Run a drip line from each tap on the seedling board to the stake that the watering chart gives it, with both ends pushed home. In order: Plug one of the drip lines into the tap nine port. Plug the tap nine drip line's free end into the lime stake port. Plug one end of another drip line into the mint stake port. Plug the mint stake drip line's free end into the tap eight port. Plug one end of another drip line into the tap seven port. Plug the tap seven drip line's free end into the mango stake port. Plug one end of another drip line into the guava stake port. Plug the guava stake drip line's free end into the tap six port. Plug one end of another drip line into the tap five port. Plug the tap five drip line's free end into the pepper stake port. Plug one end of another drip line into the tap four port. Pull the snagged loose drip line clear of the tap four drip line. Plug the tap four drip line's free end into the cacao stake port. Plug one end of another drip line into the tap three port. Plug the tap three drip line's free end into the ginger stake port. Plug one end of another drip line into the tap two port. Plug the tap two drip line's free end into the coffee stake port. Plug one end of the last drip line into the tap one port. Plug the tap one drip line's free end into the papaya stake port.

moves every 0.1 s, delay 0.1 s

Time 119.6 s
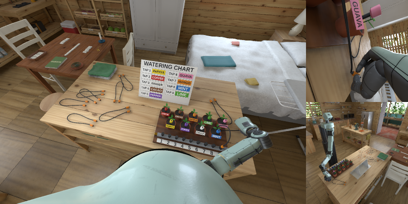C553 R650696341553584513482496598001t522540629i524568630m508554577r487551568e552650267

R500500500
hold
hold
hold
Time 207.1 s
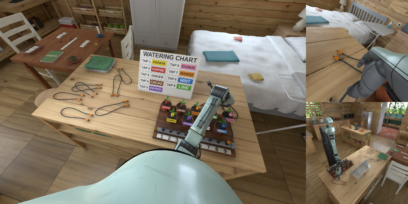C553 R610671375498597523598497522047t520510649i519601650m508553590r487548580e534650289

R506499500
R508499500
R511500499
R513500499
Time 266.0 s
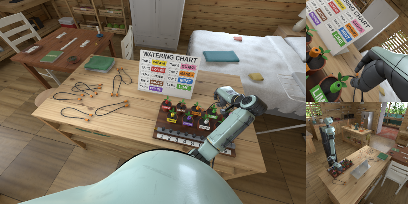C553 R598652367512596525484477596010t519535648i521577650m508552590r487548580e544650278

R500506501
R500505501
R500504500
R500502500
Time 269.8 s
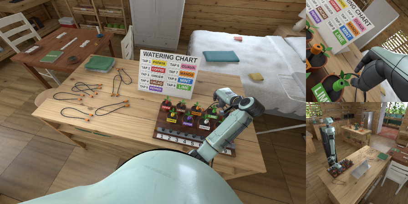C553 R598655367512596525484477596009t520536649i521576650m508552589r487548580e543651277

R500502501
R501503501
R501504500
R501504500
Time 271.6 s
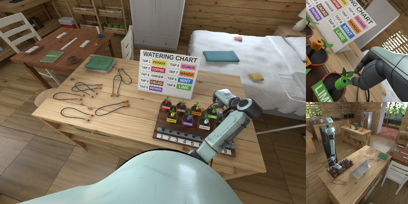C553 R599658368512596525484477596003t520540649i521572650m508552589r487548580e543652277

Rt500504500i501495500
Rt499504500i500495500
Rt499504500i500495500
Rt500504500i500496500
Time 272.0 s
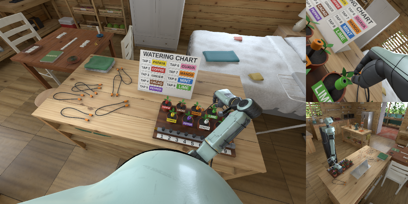C553 R599658368512596525484477596000t520545649i522566651m508552589r487548580e543652277

Rt500504500
Rt501503499i501495499
Rt501507498i502490497m500500497r500500497
Rt501511496i502487495m500500496r500500496
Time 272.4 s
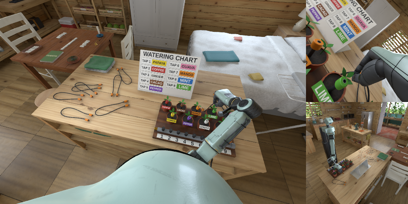C553 R599658368512596525484477596000t519548649i522564651m508552589r487548580e543652277

Ri502488496m500500496
Rm500500496r500500497
Rm500500496r500500497
Rm500500496r500500497
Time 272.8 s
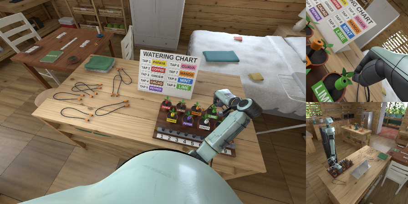C553 R599658368512596525484477596000t519548648i523562650m508552585r487548575e543652277

Rm501500496r500501497
Rm501500496r500501497
R500498500m500500496r500501497
R500495501m500501497r500501497
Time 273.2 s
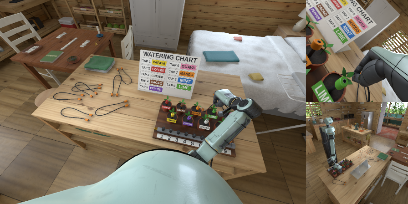C553 R599658368512596525484477596000t519548649i523561650m508552579r487549571e543652277

R500492502
R501489502m500502499r500501498
R502485502r500502499
R503482503500500499500
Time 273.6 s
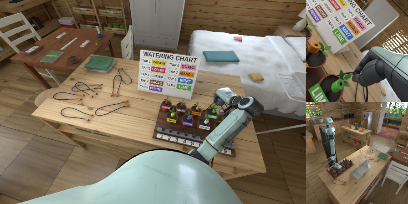C553 R599655369512596525484477596000t519548649i523561650m508554576r487551568e544650278

R503480502
R502480501500501499500
R502480500500501498500
R503481499500501497500
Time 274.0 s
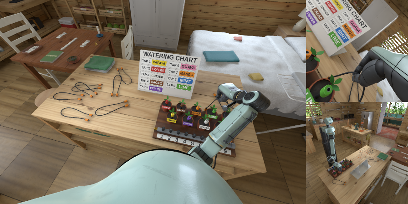C553 R600647370513596525484477596000t519548649i523561650m508554576r487552568e547648281

R503480499500502497500
R502480498500502497500
R502480498500502496500
R502480498500502496500
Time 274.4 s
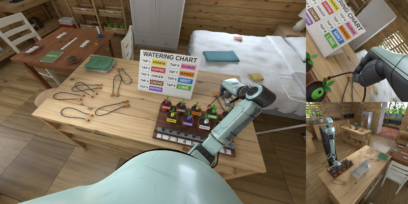C553 R602638369518595525486477596000t519548649i523561650m508554576r487552568e549645283

R502481496500503497500
R502482494500503497500
R503484491500503496500
R503486489500504496500
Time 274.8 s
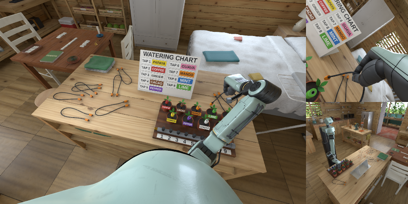C553 R603629367524594525488478597000t519548649i523561650m508554576r487552568e551643285

R503486488500504497500
R503487487500504497500
R503488486501505497500
R503489485501505497500
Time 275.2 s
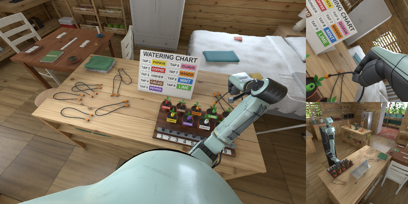C553 R605623362531592523493478597000t519548649i523561650m508554576r487552568e551643284

R502490486500504498500
R502491488500504498500
R502493490500503498500
R501495493500502499500
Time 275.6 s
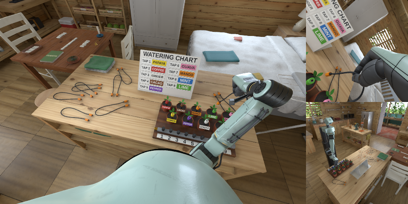C553 R606618355536591522499477597000t519548649i523561650m508554576r487552568e552644283

R501496496
R501498498499501500500
R500500500
hold
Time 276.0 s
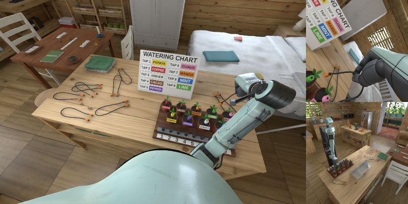C553 R607617353537590521501477597000t519548649i523561650m508554576r487552568e552644282

hold
hold
hold
hold
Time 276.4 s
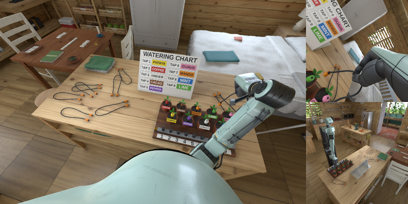C553 R606617353537590521501477597000t519548649i523561650m508554576r487552568e552643282

hold
hold
hold
hold
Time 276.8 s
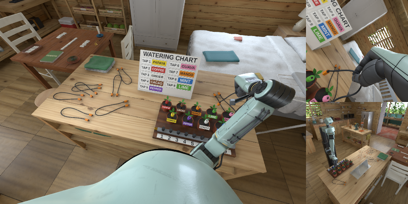C553 R606617353537590521501477597000t519548649i523561650m508554576r487552568e552643282

hold
hold
hold
hold
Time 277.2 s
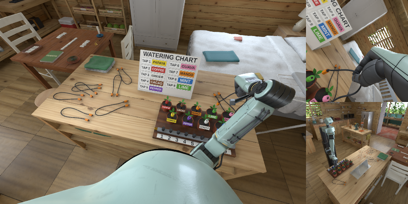C553 R606617353537590521501477597000t519548649i523561650m508554576r487552568e552643282

hold
hold
hold
hold
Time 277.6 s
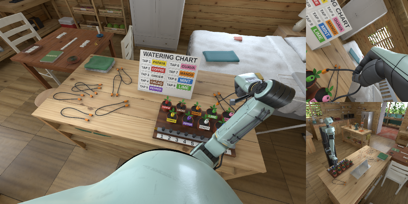C553 R606617353537590521501477597000t519548649i523561650m508554576r487552568e552643282

hold
hold
R500500499
R499500498
R499500497
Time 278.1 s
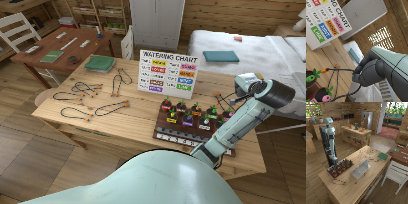C553 R606617353537590521501477597000t519548649i523561650m508554576r487552568e552644282

R499500497
R498501496
R497502496
R497501495
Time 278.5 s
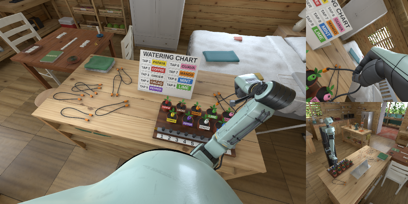C553 R606617352538590521501477597000t519548649i523561650m508554576r487552568e552644282

R498500495
R498501495
R498501495
R498501495
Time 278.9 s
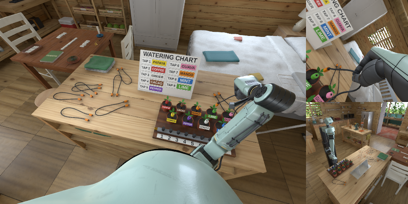C553 R605618350538590521501477597000t519548649i523561650m508554576r487552568e551645280

R498501495
R499501495
R499501496
R499501497
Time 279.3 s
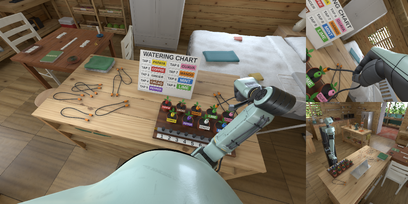C553 R604618347538590521501477597000t519548649i523561650m508554576r487552568e551646279

R499501498
hold
hold
hold
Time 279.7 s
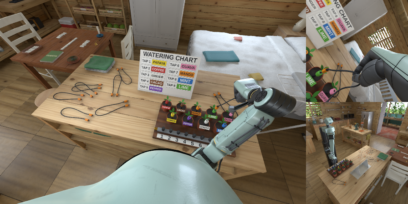C553 R604619346537590521501477597000t519548649i523561650m508554576r487552568e550647278

hold
hold
hold
hold
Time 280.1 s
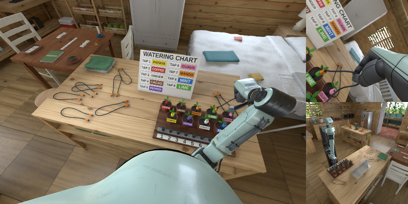C553 R604619346537590521501477597000t519548649i523561650m508554576r487552568e550647278

hold
hold
hold
hold
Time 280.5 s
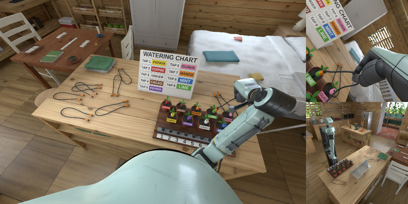C553 R604619346537590521501477597000t519548649i523561650m508554576r487552568e550647278

hold
hold
hold
hold
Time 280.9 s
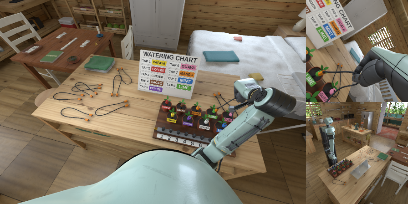C553 R604619346537590521501477597000t519548649i523561650m508554576r487552568e550647278

hold
hold
hold
hold
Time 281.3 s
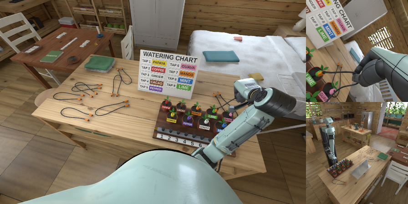C553 R604619346537590521501477597000t519548649i523561650m508554576r487552568e550647278

R500500501
R500499503
R500499504
R501500504
R501500503
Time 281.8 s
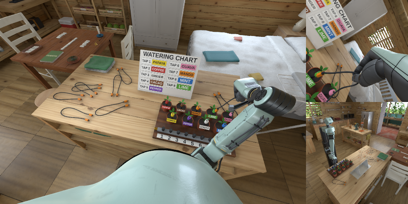C553 R604618348537590521501477597000t519548649i523561650m508554576r487552568e550646279

R500500502
R500500501
hold
hold
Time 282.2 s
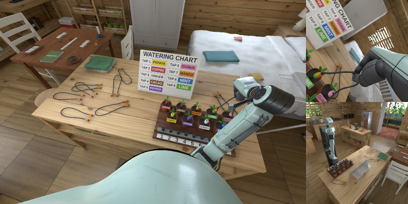C553 R604618349537590521501477597000t519548649i523561650m508554576r487552568e550646280

R500499500
hold
R500500500
hold
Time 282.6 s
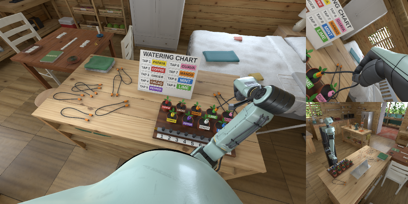C553 R604618349537590521501477597000t519548649i523561650m508554576r487552568e551646280

hold
hold
hold
hold
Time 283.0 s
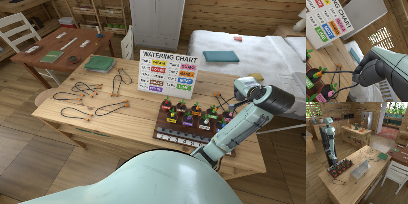C553 R604618349537590521501477597000t519548649i523561650m508554576r487552568e551646280

hold
hold
hold
hold
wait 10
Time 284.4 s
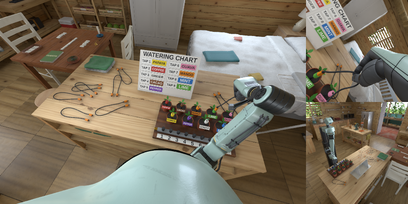C553 R604618349537590521501477597000t519548649i523561650m508554576r487552568e551646280

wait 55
R500500501
R501499501
R501499501
R501500501
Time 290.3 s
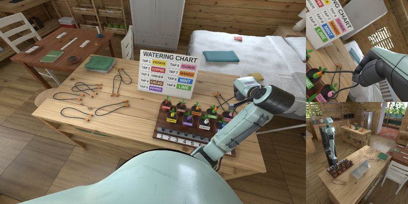C553 R604618349537590521501477597000t519548649i523561650m508554576r487552568e551646280

R501500502
R501500502
R501500502
hold
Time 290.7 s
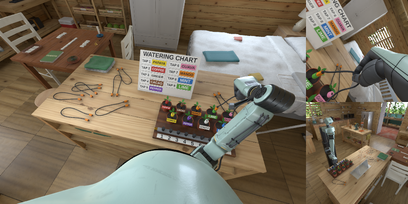C553 R605618350537590521501477597000t519548649i523561650m508554576r487552568e551645280

hold
hold
hold
hold
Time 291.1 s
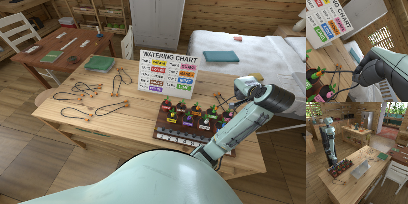C553 R605618350537590521501477597000t519548649i523561650m508554576r487552568e551645280

hold
hold
hold
hold
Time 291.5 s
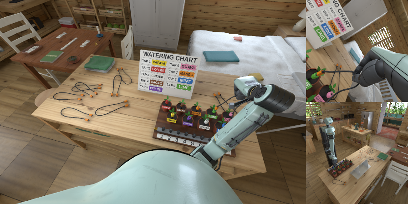C553 R605618350537590521501477597000t519548649i523561650m508554576r487552568e551645280

hold
hold
hold
hold
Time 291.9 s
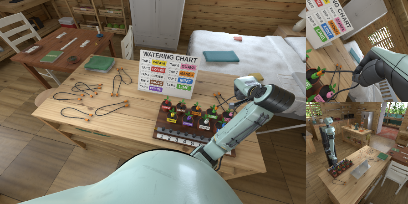C553 R605618350537590521501477597000t519548649i523561650m508554576r487552568e551645280

hold
hold
hold
hold
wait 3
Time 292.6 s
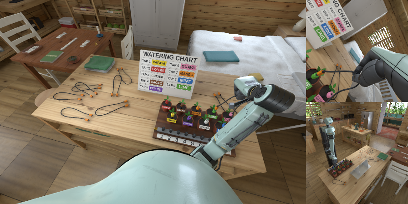C553 R605618350537590521501477597000t519548649i523561650m508554576r487552568e551645280

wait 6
R501500500
hold
hold
R500501500
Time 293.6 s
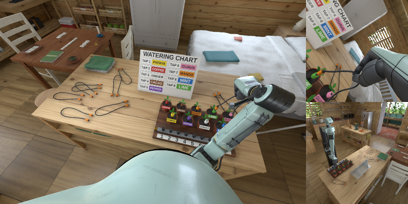C553 R605618350537590521501477597000t519548649i523561650m508554576r487552568e551645280

hold
R500502500
hold
hold
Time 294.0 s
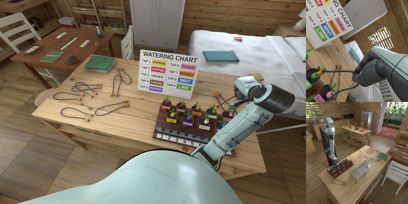C553 R605619350537590521501477597000t519548649i523561650m508554576r487552568e551646280

hold
hold
hold
hold
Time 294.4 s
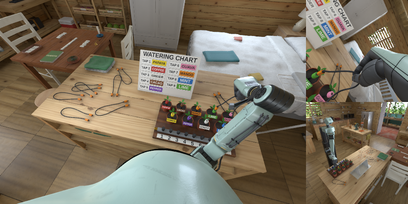C553 R605619350537590521501477597000t519548649i523561650m508554576r487552568e551646280

hold
hold
hold
hold
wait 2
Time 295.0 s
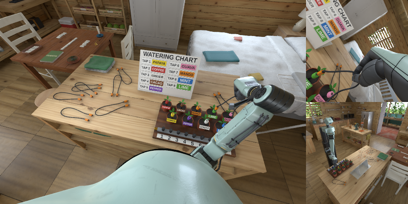C553 R605619350537590521501477597000t519548649i523561650m508554576r487552568e551646280

hold
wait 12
R499500499
hold
hold
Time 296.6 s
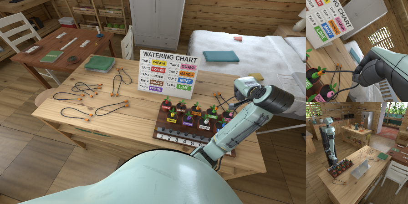C553 R605619350537590521501477597000t519548649i523561650m508554576r487552568e551646280

hold
hold
hold
R499501500
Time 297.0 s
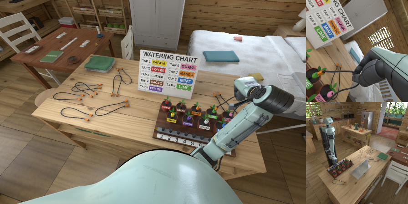C553 R605619350537590521501477597000t519548649i523561650m508554576r487552568e550646280

R499501501
R500501501
R500501500
hold
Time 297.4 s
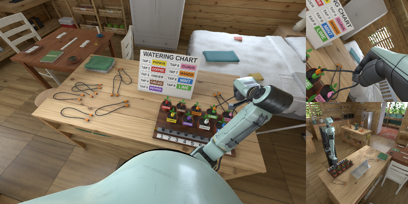C553 R605620350538590521501477597000t519548649i523561650m508554576r487552568e550646280

R499501500
R499502500
hold
R500501500
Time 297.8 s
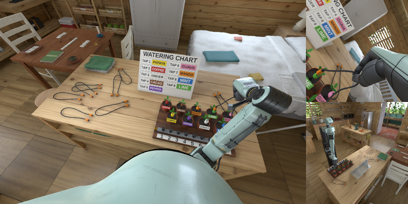C553 R605620350537590521501477597000t519548649i523561650m508554576r487552568e550647279

R500501500
R500502500
hold
hold
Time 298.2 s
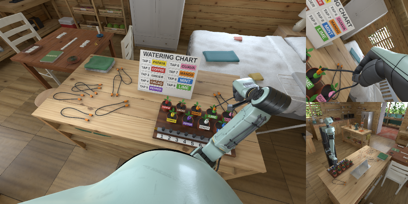C553 R605621350537590521501477597000t519548649i523561650m508554576r487552568e549647279

hold
hold
hold
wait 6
R500499500
